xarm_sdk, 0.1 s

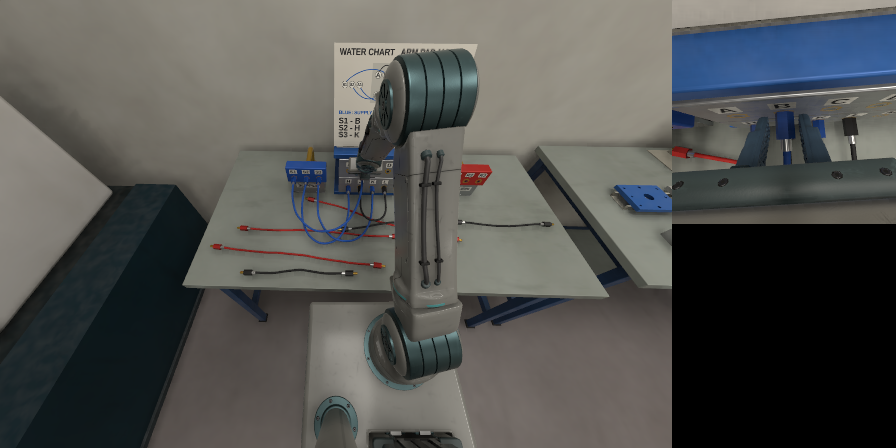R 644 49 952, 58 -2 -82, -3 -100 0, 30. Base. Head 0 55. Camera -4 150 1538, 57 0 -82, 0 -100 0
arm.set_servo_cartesian([643.5, 49.2, 951.6, 180.0, -35.2, -1.5])
arm.set_gripper_position(234)
base.move(0.0, 0.0, 0.0)
head.move(-0.1, 55.1)

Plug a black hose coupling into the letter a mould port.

arm.set_servo_cartesian([641.0, 49.4, 955.5, 180.0, -35.2, -1.5])
head.move(-0.1, 55.0)
